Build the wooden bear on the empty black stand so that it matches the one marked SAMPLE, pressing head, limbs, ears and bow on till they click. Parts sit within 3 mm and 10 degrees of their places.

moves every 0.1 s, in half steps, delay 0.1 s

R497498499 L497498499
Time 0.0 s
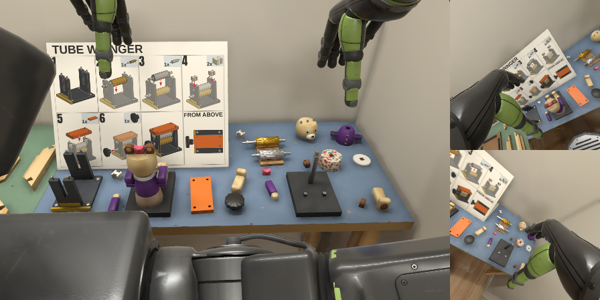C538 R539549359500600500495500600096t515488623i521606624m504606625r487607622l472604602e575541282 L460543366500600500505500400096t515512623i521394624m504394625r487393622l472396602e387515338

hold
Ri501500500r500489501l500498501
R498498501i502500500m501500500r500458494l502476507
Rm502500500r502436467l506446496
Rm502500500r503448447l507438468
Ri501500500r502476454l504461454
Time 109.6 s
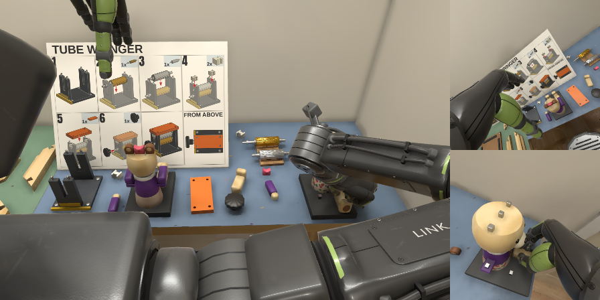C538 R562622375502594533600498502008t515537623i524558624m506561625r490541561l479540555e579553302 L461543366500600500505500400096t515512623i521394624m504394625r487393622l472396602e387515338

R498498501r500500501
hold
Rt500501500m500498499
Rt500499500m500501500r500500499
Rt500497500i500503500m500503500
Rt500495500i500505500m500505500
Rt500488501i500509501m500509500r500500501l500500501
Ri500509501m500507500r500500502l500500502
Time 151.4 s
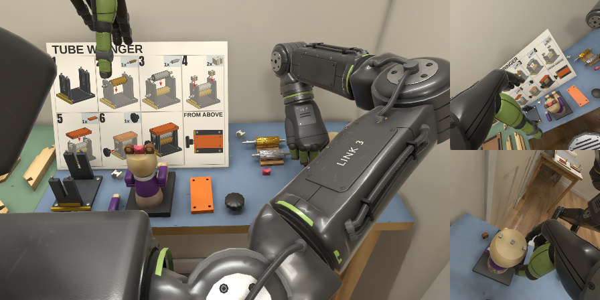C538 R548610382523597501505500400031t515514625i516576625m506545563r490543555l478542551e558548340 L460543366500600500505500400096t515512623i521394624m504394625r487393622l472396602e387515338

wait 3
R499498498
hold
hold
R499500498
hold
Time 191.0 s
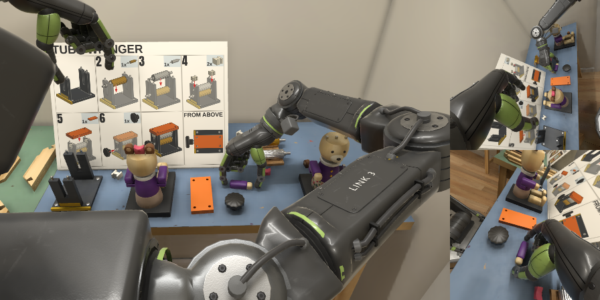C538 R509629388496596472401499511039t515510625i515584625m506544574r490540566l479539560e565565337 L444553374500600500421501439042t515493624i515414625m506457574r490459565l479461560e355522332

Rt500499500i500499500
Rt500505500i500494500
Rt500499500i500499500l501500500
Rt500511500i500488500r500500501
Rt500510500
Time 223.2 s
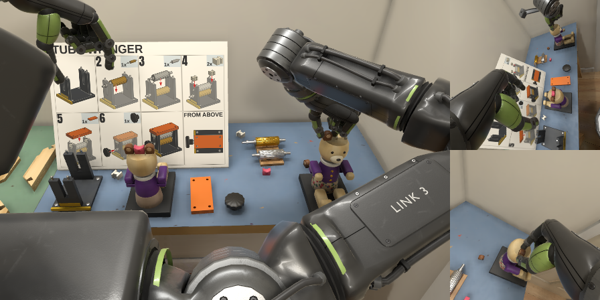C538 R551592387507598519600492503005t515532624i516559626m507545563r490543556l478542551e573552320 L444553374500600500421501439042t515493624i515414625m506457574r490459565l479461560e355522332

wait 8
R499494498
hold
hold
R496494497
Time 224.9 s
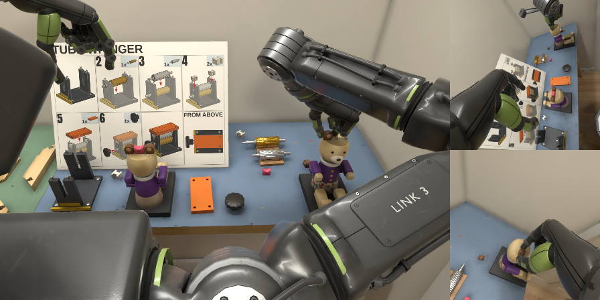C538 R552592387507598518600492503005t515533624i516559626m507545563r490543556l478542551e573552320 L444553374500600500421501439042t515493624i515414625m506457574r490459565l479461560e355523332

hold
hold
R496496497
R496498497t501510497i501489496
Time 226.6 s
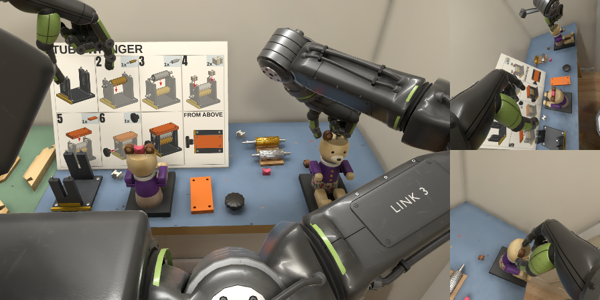C538 R551592387507598519600492503015t515526624i515568625m506543574r490540564l478539559e573552321 L444553374500600500421501439042t515493624i515414625m506457574r490459565l479461560e355522332

Rm500500501r500500502l501500501
Rr500500502
hold
hold
R498498497
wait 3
R498484497
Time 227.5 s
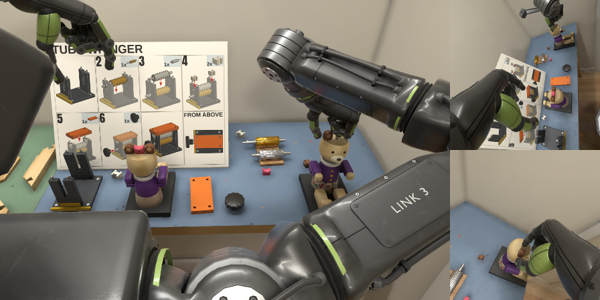C538 R551592387507598519600492503015t515526624i515568625m506543574r490540566l479539559e573552320 L444553374500600500421501439042t515493624i515414625m506457574r490459565l479461560e355522332

R498472497t500499500i500501500
R497466499499500498500e493478499
R497468504496498500500e489470501
R498472517489496501500
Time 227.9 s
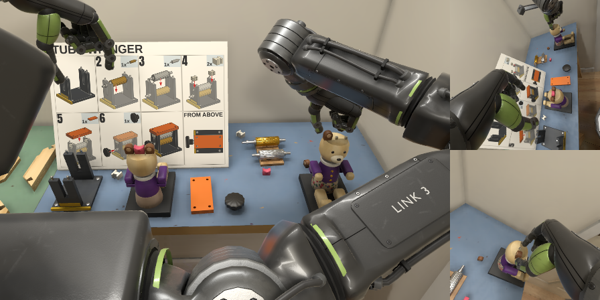C538 R552588387508598518600491503016t515526624i515569625m506543574r490540566l479539559e572550320 L444553374500600500421501439042t515493624i515414625m506457574r490459565l479461560e355523332

R499480530483492503500i500499500
R497486545479490503500
R496490550479490503500
R495496549483490503500
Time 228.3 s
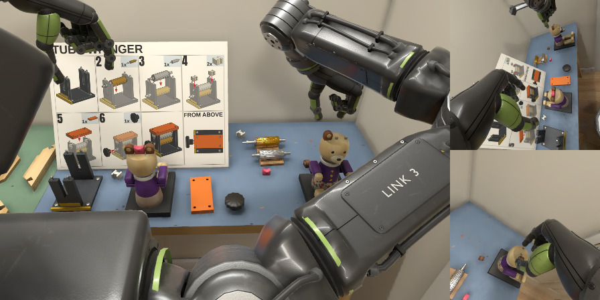C538 R551584393505600507599494509016t515525624i515568625m506543574r490540566l479539559e568545325 L444553374500600500421501439042t515493624i515414625m506457574r490459565l479461560e355522332

R497506543485490502500t500501500
R498520542484492500500t500505499i500495499m500500499r500500499l500500499
R498532542485492497500t500499500i499500500m500501500r500499500l500499500e468500541
R498542538486490499500t500504499i500496499m500500499r500500499e470504537
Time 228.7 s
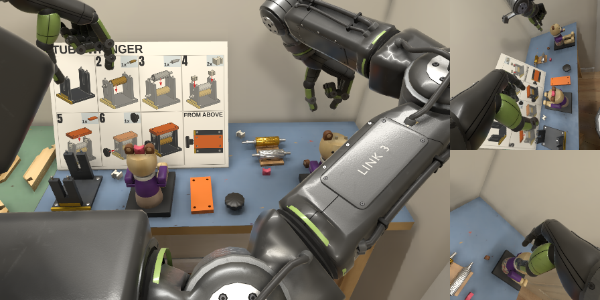C538 R551586403504600493599497517014t515526624i515568625m506543574r490540566l479539559e561543334 L444553374500600500421501439042t515493624i515414625m506457574r490459565l479461560e355522332

R499546530486490499500t500498501i500501501m500500501r500500501
R499546519488492500500
R499542510491494500500
R497540502
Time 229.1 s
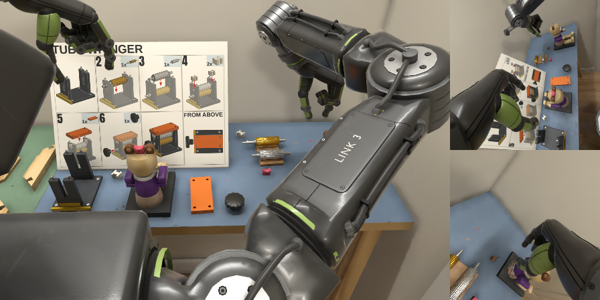C538 R551596410506598482597499524014t515527624i515567626m506543574r490540566l479539560e555545342 L444553374500600500421501439042t515493624i515414625m506457574r490459565l479461560e355523332

R497542499
R496544497
R496546497
R497546495e501514506
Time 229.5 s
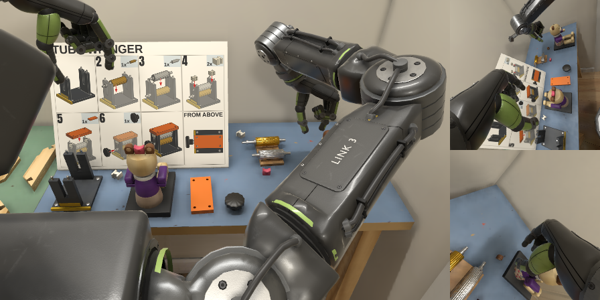C538 R551606410506598480597500525015t515526625i515567626m506543574r490540566l479539560e556549344 L444553374500600500421501439042t515493624i515414625m506457574r490459565l479461560e355523332

R499548494e502512503
R500546491
R500542491
R500532491
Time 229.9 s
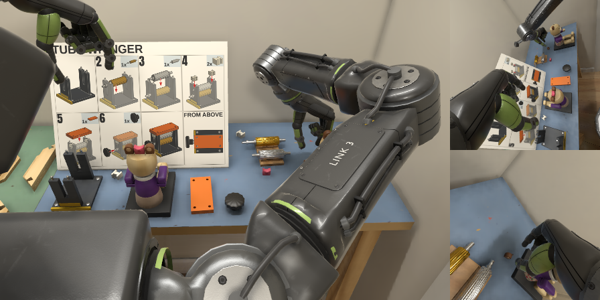C538 R551617409506598480597499525015t515526625i515567626m506543574r490540566l479539560e556552344 L444553374500600500421501439042t515493624i515414625m506457574r490459565l479461560e355522332

R499520494
R500508496
R498500497
hold
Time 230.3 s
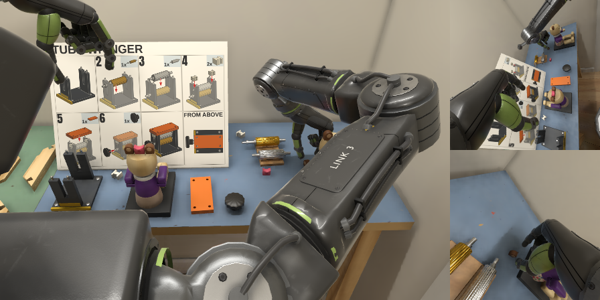C538 R551622408506598480597500525015t515526625i515567626m506543574r490540566l479539560e557555344 L444553374500600500421501439042t515493624i515414625m506457574r490459565l479461560e355522332

hold
hold
R497502499
R497506502499498498500
R496508500
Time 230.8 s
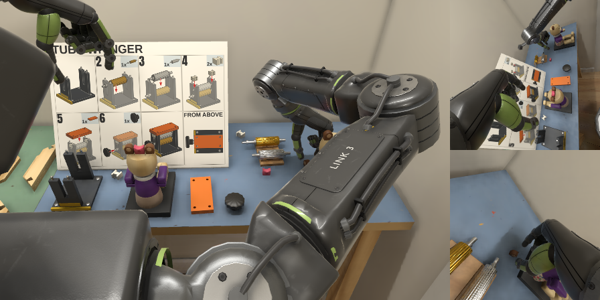C538 R551623408506598480597499525015t515526625i515567626m506543574r490540566l479539560e557555345 L444553374500600500421501439042t515493624i515414625m506457574r490459565l479461560e355522332

R496510500
R496508500
R496508497
R498508497
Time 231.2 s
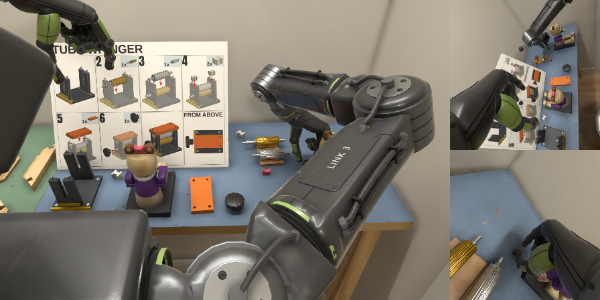C538 R550626409506598480597499526015t515526625i515567626m506543574r490540566l479539560e556556346 L444553374500600500421501439042t515493624i515414625m506457574r490459565l479461560e355522332

R499508498500498500500
R499506498
R498506497
R496504497
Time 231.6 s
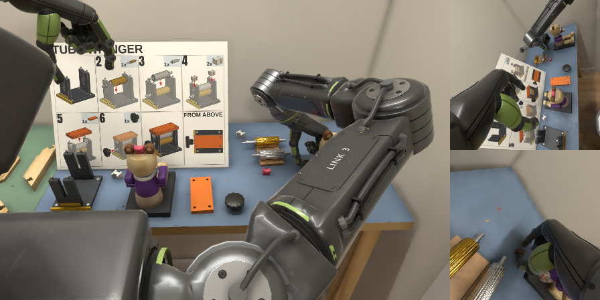C538 R550628408506598480596499527015t515526625i515567626m506543574r490540566l479539560e556557346 L444553374500600500421501439042t515493624i515414625m506457574r490459565l479461560e355522332

R497502499
hold
hold
R502498499t500503500i500497500
Rt500506499i500494499m500500499r500500499l500501500
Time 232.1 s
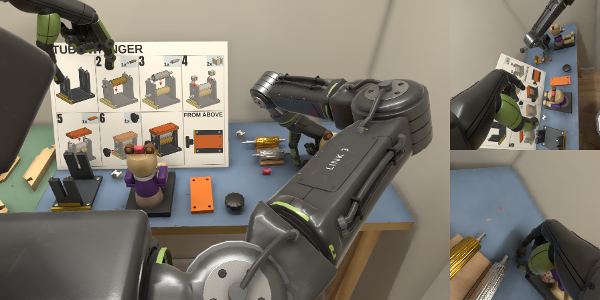C538 R550629408506598480596499527015t515526625i515567626m506543574r490540566l479539560e556558346 L444553374500600500421501439042t515493624i515414625m506457574r490459565l479461560e355522332

R501498497t500506500m500501500r500500499
Rt500505500i500494500m500501500r500501500
Rt500504500m500500501r500500501
R499496498t500505500i500496500
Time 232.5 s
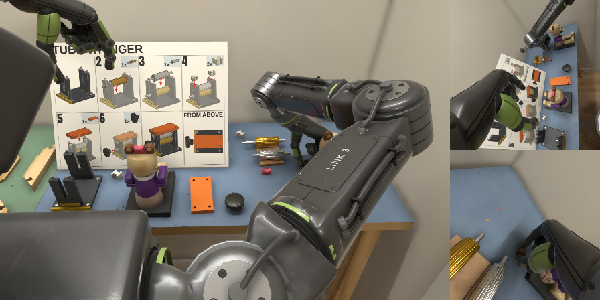C538 R550629408506598480596499527006t515532625i516561625m506544574r490540566l479539560e556558346 L444553374500600500421501439042t515493624i515414625m506457574r490459565l479461560e355522332

Rt500505500i501494500
Rt500505500i501494500
Rt500503499i501496499m500500499r500500499
Rt501509497i502491496m500500497r500500497l500500498
